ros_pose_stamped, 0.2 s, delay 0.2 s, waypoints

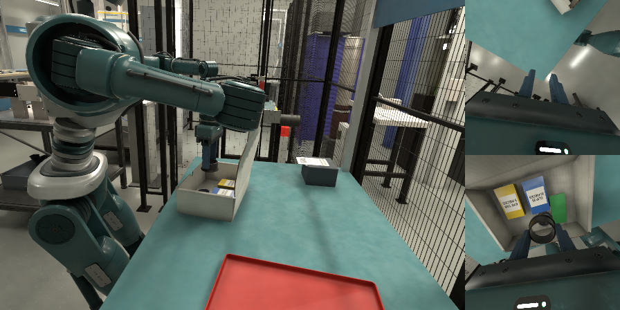R 341 -45 129, -1 0 -100, -52 -85 1, 49. L 387 235 182, 1 0 -100, -100 1 -1, 30. Base. Camera 175 -839 442, 27 90 -34, 96 -27 5
right_pose: {position: {x: 0.3407, y: -0.0449, z: 0.1291}, orientation: {x: 0.963, y: -0.271, z: -0.003, w: 0.002}}
right_gripper: {position: 0.0485}
left_pose: {position: {x: 0.3874, y: 0.2346, z: 0.1822}, orientation: {x: -0.705, y: 0.709, z: -0.001, w: 0.005}}
left_gripper: {position: 0.0297}
base: {forward: 0.0000, left: 0.0000, turn_left: 0.000}

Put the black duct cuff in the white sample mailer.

right_pose: {position: {x: 0.3523, y: 0.0054, z: 0.1261}, orientation: {x: 0.962, y: -0.272, z: -0.003, w: 0.001}}
right_gripper: {position: 0.0375}
left_pose: {position: {x: 0.3874, y: 0.2347, z: 0.1816}, orientation: {x: -0.705, y: 0.709, z: -0.001, w: 0.004}}
base: {forward: 0.0000, left: 0.0001, turn_left: 0.000}
